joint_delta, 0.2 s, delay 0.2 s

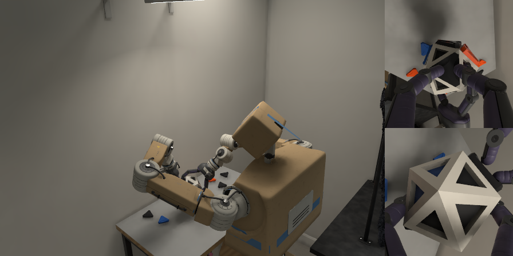R joints 82 19 -74 111 -62 -31 131, 447 31 164, 47 59 -66, 61 32 72, 87, tips 0 -53 145, 0 50 146. L joints 112 27 -92 92 -67 21 -43, 454 89 215, 12 -45 -88, 87 -38 31, 13, tips 0 15 146, 0 -15 146. Torso joints 467. Base. Camera -529 935 1020, 67 -64 -38, -71 -70 -5

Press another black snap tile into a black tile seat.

R501499501500500500501485t500531499i500452489 L495497501504504493506501t500501499i500499500 B500500500
